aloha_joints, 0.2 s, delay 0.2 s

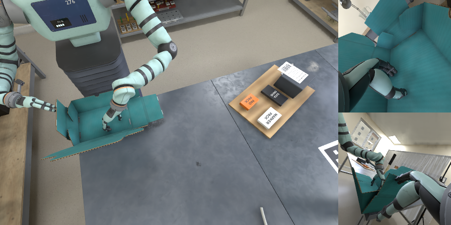R joints -6 30 7 127 110 -66 -20, 369 -181 868, 18 67 -72, 61 50 62, 81, tips 13 -11 103, 18 90 104, 4 90 105. L joints 46 33 -45 101 74 -74 13, 473 35 775, 0 0 -100, -44 90 0, 46, tips 13 -11 104, 18 -69 105, 4 -70 105. Torso joints 205. Base. Camera 867 176 1483, -46 14 -88, 31 95 -2
[0.801, 0.583, -0.780, 1.763, 1.299, -1.296, 0.234, 0.57, 0.013, -0.011, 0.104, 0.018, -0.069, 0.105, 0.004, -0.070, 0.105, -0.099, 0.518, 0.121, 2.211, 1.927, -1.149, -0.343, 1.00, 0.013, -0.011, 0.103, 0.018, 0.090, 0.104, 0.004, 0.090, 0.105, 0.205, 0.000, 0.000, 0.000]

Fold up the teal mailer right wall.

[0.794, 0.576, -0.789, 1.740, 1.294, -1.291, 0.222, 0.57, 0.013, -0.012, 0.104, 0.018, -0.070, 0.105, 0.003, -0.070, 0.107, -0.095, 0.503, 0.116, 2.222, 1.905, -1.158, -0.324, 1.00, 0.013, -0.012, 0.103, 0.018, 0.089, 0.104, 0.003, 0.090, 0.105, 0.204, 0.000, 0.000, 0.000]
